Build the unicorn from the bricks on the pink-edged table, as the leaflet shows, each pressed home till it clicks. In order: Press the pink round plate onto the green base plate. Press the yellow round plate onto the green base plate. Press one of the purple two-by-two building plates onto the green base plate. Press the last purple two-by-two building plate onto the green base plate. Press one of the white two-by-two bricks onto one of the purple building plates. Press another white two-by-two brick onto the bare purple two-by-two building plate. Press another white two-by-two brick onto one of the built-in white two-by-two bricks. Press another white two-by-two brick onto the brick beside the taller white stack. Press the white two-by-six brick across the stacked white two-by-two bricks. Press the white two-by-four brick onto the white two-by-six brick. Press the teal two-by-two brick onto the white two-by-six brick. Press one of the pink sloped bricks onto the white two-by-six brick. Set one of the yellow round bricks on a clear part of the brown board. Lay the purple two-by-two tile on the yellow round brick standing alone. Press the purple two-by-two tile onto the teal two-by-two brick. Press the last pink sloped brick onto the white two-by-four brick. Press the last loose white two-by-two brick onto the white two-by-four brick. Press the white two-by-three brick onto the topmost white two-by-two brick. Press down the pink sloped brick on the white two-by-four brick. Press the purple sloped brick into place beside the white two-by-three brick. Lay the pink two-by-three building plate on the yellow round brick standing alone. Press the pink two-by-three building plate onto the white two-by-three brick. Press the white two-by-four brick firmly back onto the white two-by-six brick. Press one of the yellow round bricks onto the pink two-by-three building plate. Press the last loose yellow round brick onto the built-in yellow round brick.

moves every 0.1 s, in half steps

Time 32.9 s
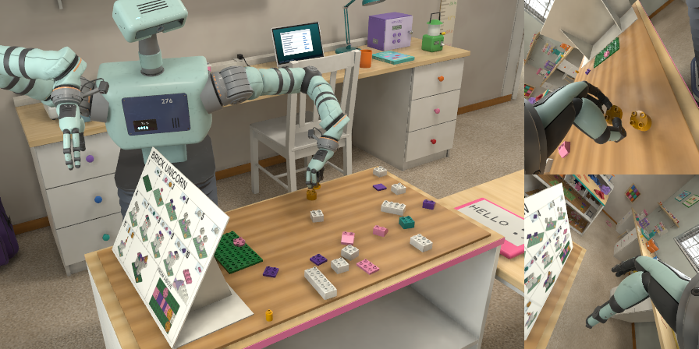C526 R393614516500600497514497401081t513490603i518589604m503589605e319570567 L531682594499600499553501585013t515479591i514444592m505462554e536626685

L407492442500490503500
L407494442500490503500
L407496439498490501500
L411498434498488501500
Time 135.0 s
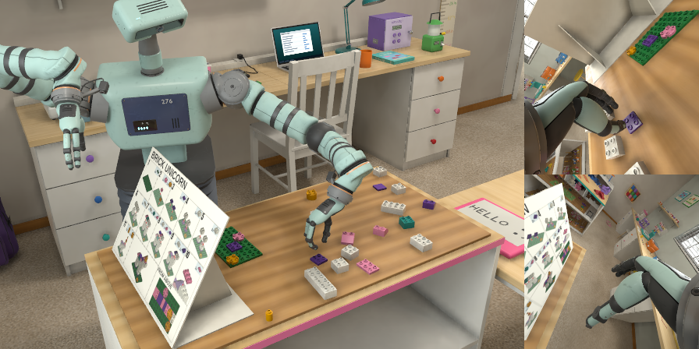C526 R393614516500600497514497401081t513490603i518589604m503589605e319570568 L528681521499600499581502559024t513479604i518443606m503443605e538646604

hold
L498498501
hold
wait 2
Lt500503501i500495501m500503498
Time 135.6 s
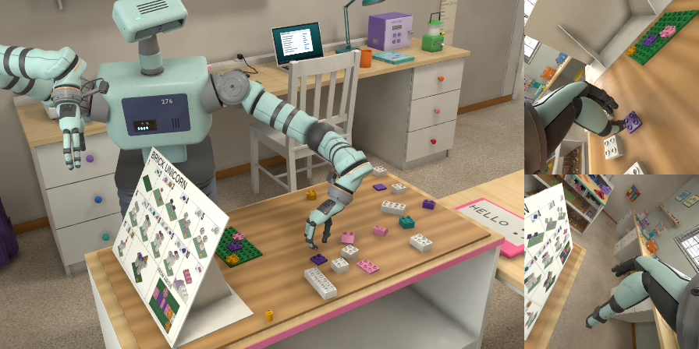C526 R393614516500600497514497401081t513490603i518589604m503589605e319570568 L528681521499600499581502559024t513479604i518443606m503443605e538646604

Lt500512502i498488502m501514488
Lt500522501i496478501m501521472
Lt500525499i496477498m501515468
Lt501518498i497485497m501506472
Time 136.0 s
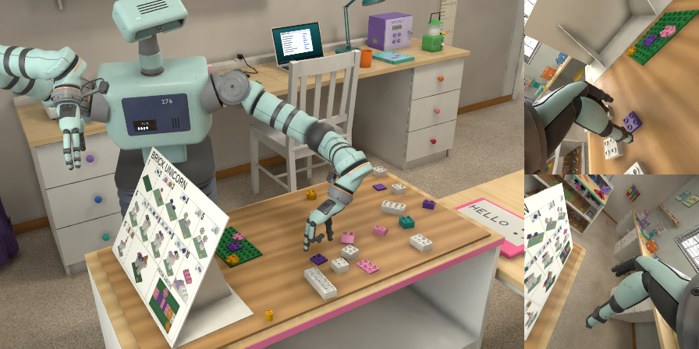C526 R393614516500600497514497401081t513490603i518589604m503589605e319570568 L528681521499600499581502559048t512502606i514420607m504463574e538646604

Lt500511497m501501486
Lt500506498i499492497m501500492
hold
hold
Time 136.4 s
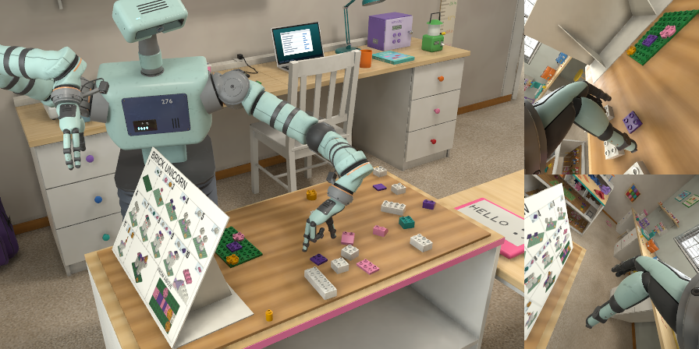C526 R393614516500600497514497401081t513490603i518589604m503589605e319570568 L528681521499600499581502559058t513510603i513415605m506463563e538646604

hold
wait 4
L498506501t500492500i500504499
L498516501t500488497i500510493
L498518501501500502500t500484490i500512490
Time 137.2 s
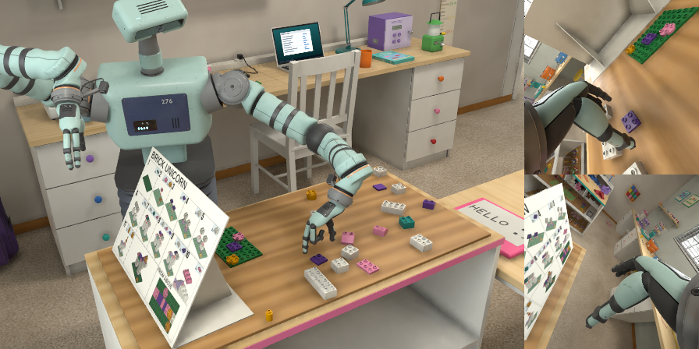C526 R393614516500600497514497401081t513490603i518589604m503589605e319570568 L528683521499600499581502559049t513503603i513421604m506463563e537647604

L500514503t500487488i500511487
L500508503t500489490i500510492
Lt500499499i500501500
L497496503t500494499i500506499m500500498
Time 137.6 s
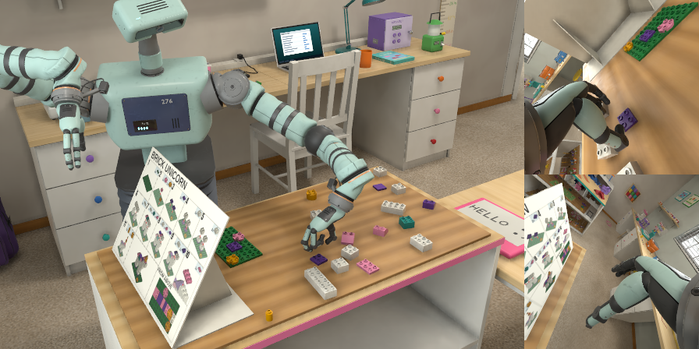C526 R393614516500600497514497401081t513490603i518589604m503589605e319570568 L528686521498600499581502559028t513489592i513433593m506463563e537648604

Lt500499498i500501498m499500500
Li500501497
Lt500498498i500501499m500500501
L498498501t500496499i501506499m500500499
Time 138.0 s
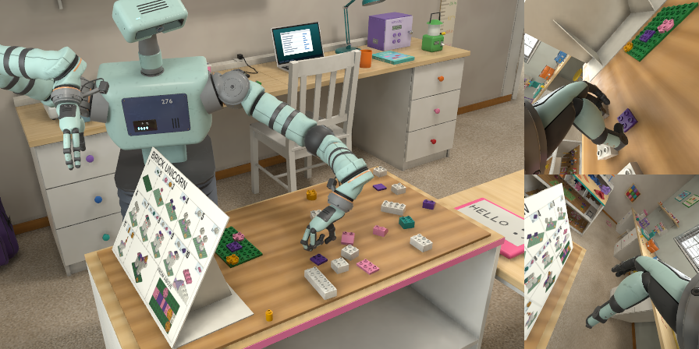C526 R393614516500600497514497401081t513490603i518589604m503589605e319570568 L528686521498600499581502559026t513487590i513434591m505463562e537648604

L497508505t500499500i500501500m501500500
L495520507t501497500i501504499m500500499
L495532507499500498500t501501501i500498501m500500501
L497538505t500501500
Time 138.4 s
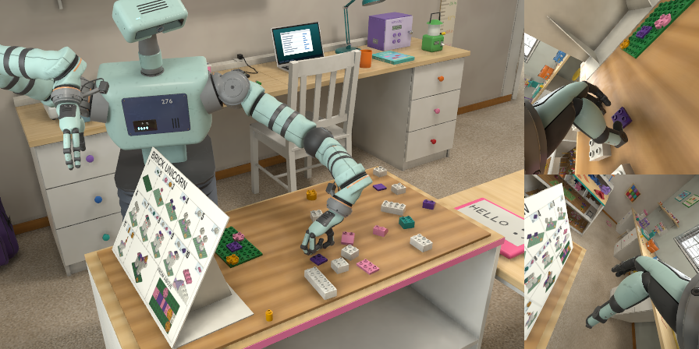C526 R393614516500600497514497401081t513490603i518589604m503589605e319570568 L528691522498600499581502559021t513484590i514438591m505463562e536650605

L498530504
L497516503
L497504503
hold
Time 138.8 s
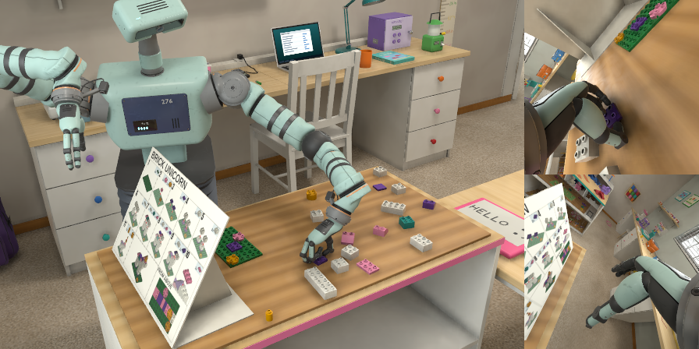C526 R393614516500600497514497401081t513490603i518589604m503589605e319570568 L527696522498600499581502559023t513486590i514436592m505463563e535653605

L498496501
Lt500498501i500503500
Lt501492500i500505500
Lt501490500i500505500
Li501505500
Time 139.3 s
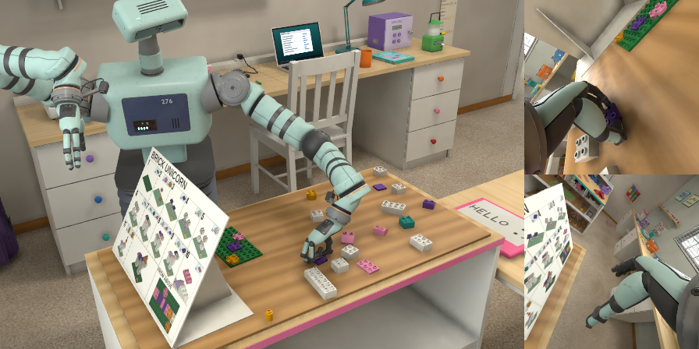C526 R393614516500600497514497401081t513490603i518589604m503589605e319570568 L527696522499600499581502559016t514480591i514440592m505463563e535653605

Lt500499500i500501500
Lt500503500i501503499m500500499
Lt500500499i501506498m500500497
hold
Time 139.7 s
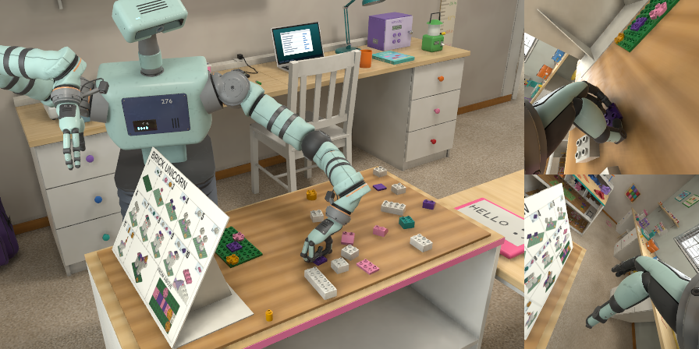C526 R393614516500600497514497401081t513490603i518589604m503589605e319570568 L527696522499600499581502559016t514481591i514442591m505463562e535653605

Lt500497499m500500497
L500494503t500496499i500505499m500500497
L498492501
L498488501m500500497
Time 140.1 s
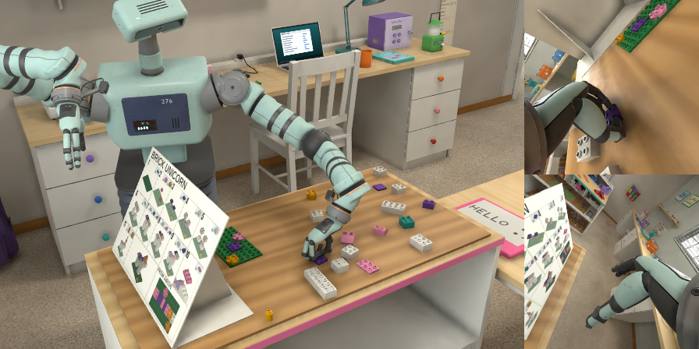C526 R393614516500600497514497401081t513490603i518589604m503589605e319570568 L528695522499600499581502559011t514478590i515446591m505463558e535652605

L498482501t500497500i500503500
L498480501m500500497
L500484503i500503500
L498490504t501497499
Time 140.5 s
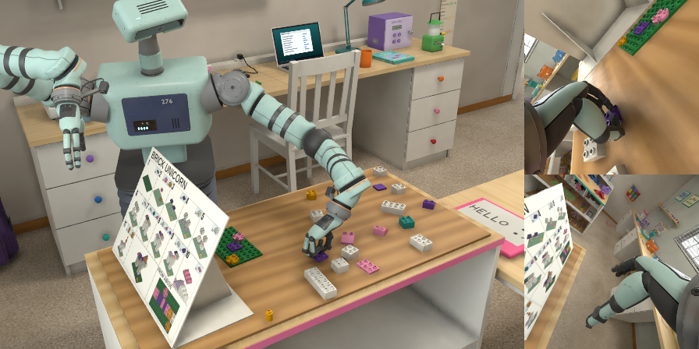C526 R393614516500600497514497401081t513490603i518589604m503589605e319570568 L528692522499600499581502558008t514476590i515448591m505463555e536651605

L497494503t501498499
Li500502499m500500501
Lt500499500m500500503
L498494501t499500500
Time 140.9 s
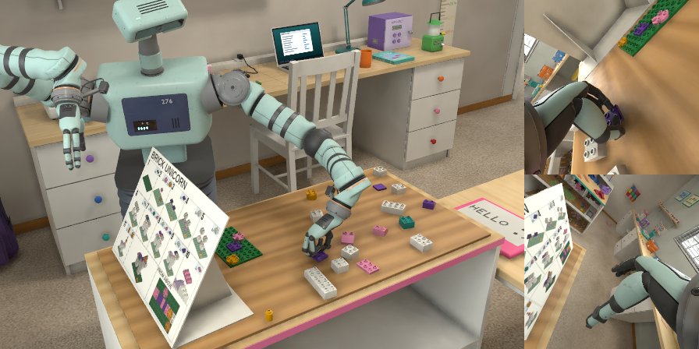C526 R393614516500600497514497401081t513490603i518589604m503589605e319570568 L527692522499600499581502558008t515476590i515447592m505463555e536651605

L498482501i500502499m500500503
L493466504m500500503
L470454514500502500500
L447448527i500501500m500500502
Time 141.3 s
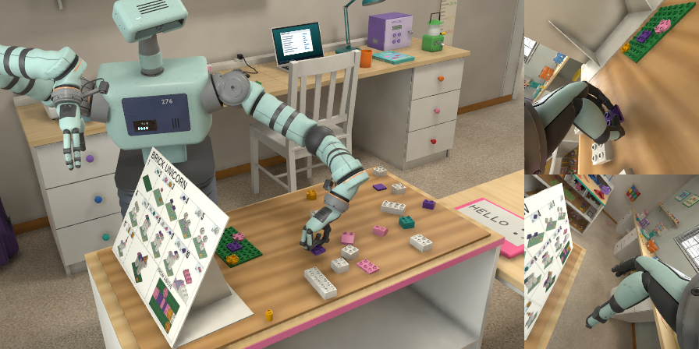C526 R393614516500600497514497401081t513490603i518589604m503589605e319570568 L526687523499600499581502558009t514476591i515447592m505463559e537649607

L429458536501500502500m500500502
L417474541501500504500
L411484541502502506500t500500499
L411490541502502506500e497516515
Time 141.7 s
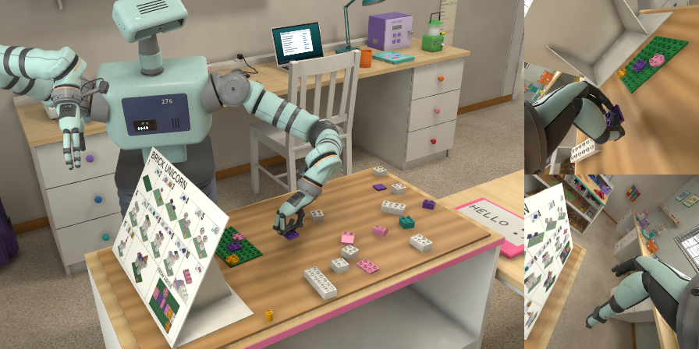C526 R393614516500600497514497401081t513490603i518589604m503589605e319570568 L508680531498600499582502558009t514477591i515447592m505463561e540648613

L411496541501502504500
L410498542500502506500
L410502542500502506500
L410506542502502506500
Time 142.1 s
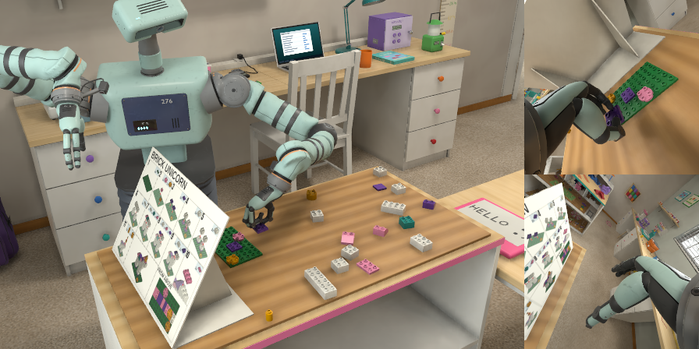C526 R393614516500600497514497401081t513490603i518589604m503589605e319570568 L488680540495600499582505557009t514477591i515447592m505463561e540652617

L411508541
L414512541501502504500m500500501e478534495
L426516536
L439518530500500503500
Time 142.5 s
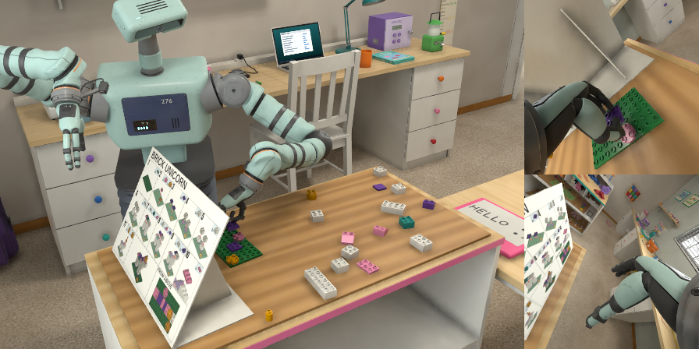C526 R393615516500600497514497401081t513490603i518589604m503589605e319570568 L470683548493600500582506556009t514477591i515447592m505464561e536658616

L461518519
L482516510
L493508504
hold
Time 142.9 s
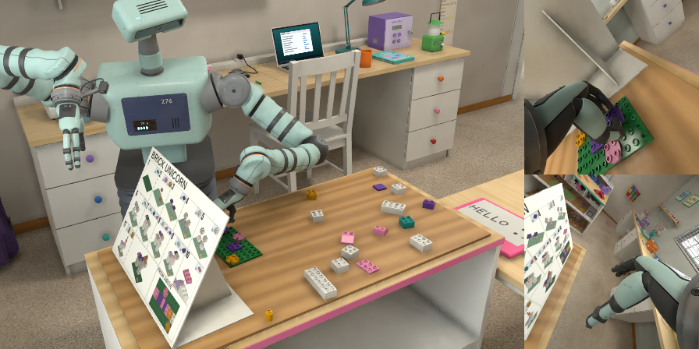C526 R393614516500600497514497401081t513490603i518589604m503589605e319570568 L465687551492600500582507556009t514477591i515447592m505464562e533661617

hold
hold
L498504501492494499500
L498510501486490496500
L498512501490492498500
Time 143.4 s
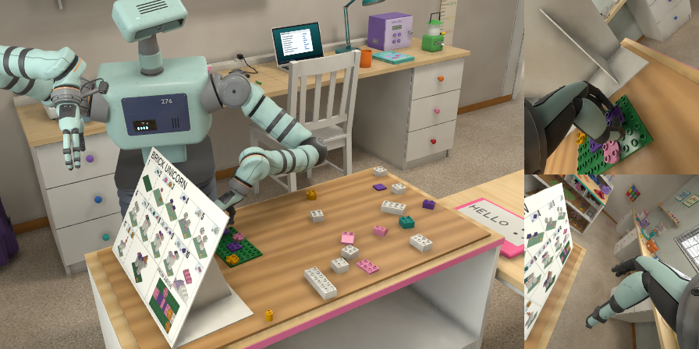C526 R393615516500600497514497401081t513490603i518589604m503589605e319570568 L465689550493600495580509559010t514477591i515447592m505464562e532664619

L498512501
L498514501
L498512501
L500506503
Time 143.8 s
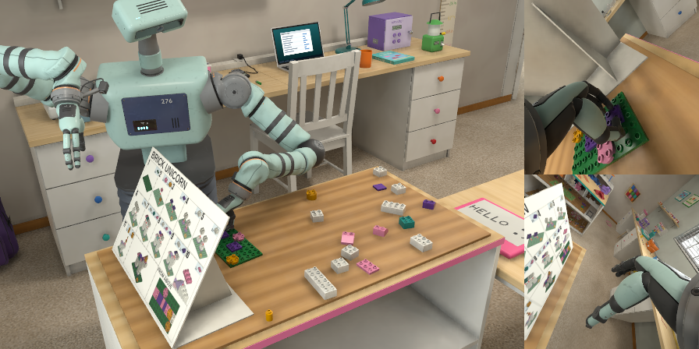C526 R393614516500600497514497401081t513490603i518589604m503589605e319570568 L464692550493600493579510560009t514477590i515447592m505463562e531666621

L500502503t501500500i500499499
L498502501
hold
Lt500499500i500501500
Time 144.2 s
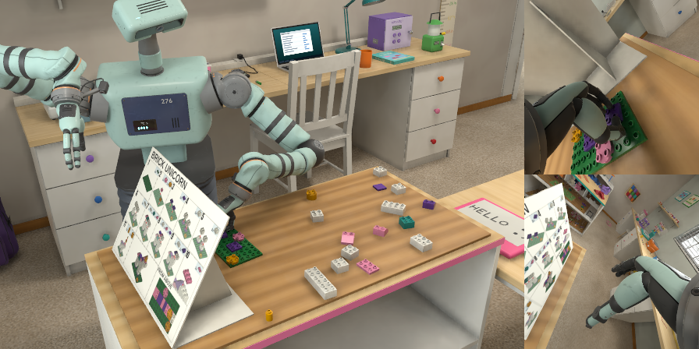C526 R393614516500600497514497401081t513490603i518589604m503589605e319570568 L464692550493600493579510560009t515477590i515446591m505463562e531666621

Lt500497500i500503499m500500498
Lt500496500m500500497
hold
Lt500499500m500500498
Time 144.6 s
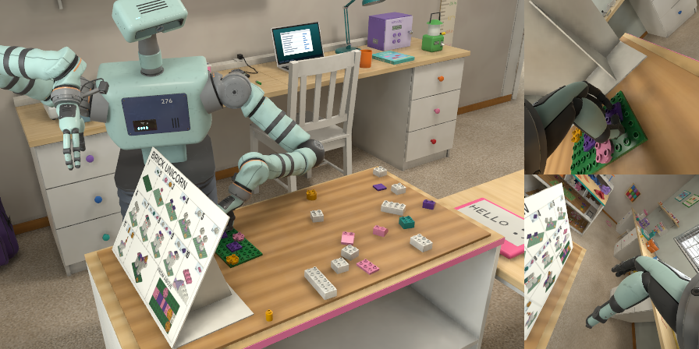C526 R393615516500600497514497401081t513490603i518589604m503589605e319570568 L464692550493600493579510560005t515474590i515449590m506463559e531666621

L500498503t500503501i500497501m499500500
L500496503t499508501i499491501m500500502
L498494501t499511501i498488501m500500504
L498494501t499510501i498490500
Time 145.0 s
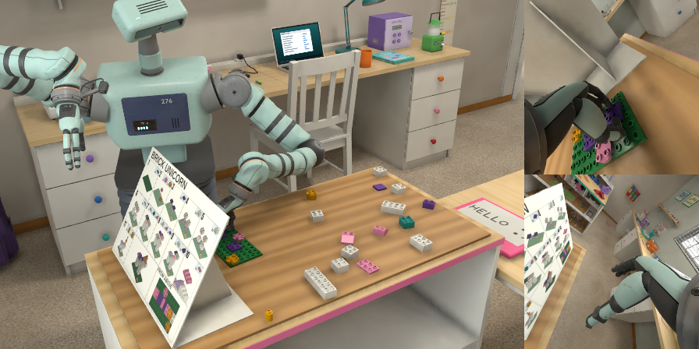C526 R393614516500600497514497401081t513490603i518589604m503589605e319570568 L464692550493600493579510560015t514480590i514441591m505464561e531666621

L498488501i499494500
L501480502
L500478500500502497500
L500482500503504495500
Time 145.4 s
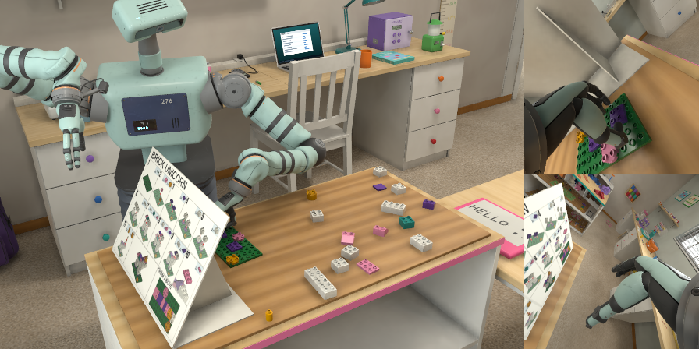C526 R393614516500600497514497401081t513490603i518589604m503589605e319570568 L464689550494600493580509560024t513486591i513436591m505463562e532664620

L499482498508506494500e503486469
L500480497509508492500
L500480497508508494500
L500484500
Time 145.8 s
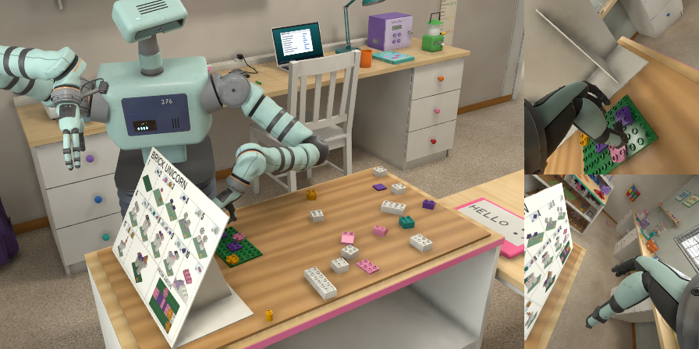C526 R393615516500600497514497401081t513490603i518589604m503589605e319570568 L465686549499600499583502556024t514486591i513435591m505463562e533660613

L500492503502502499500
hold
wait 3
L498496501
Lt500502503i500497505m500500504
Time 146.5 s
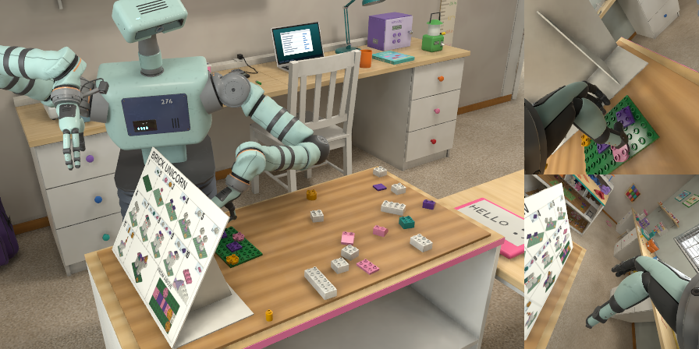C526 R393614516500600497514497401081t513490603i518589604m503589605e319570568 L465685549499600500584501555024t514486591i513435591m505463562e534659612

Lt500508510i501489512m499498518
Lt502517513i504481513m499480535
Lt502521509i506481507m500454537
Lt500516503i505490502m501455524
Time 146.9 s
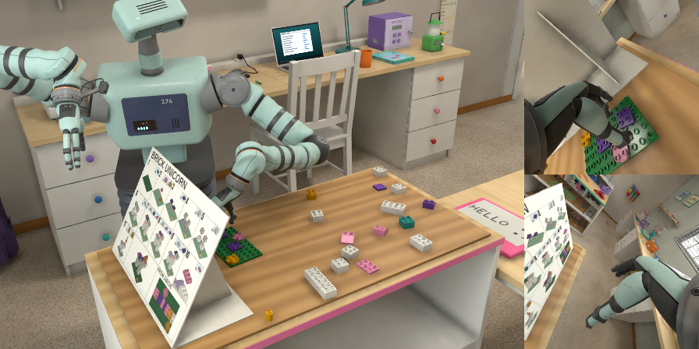C526 R393614516500600497514497401081t513490603i518589604m503589605e319570568 L465685549499600500584501555058t515502604i516416605m504446598e534659612

Lt498508499i504496499m501469508
Lt498503499i502498500m501484500
hold
hold
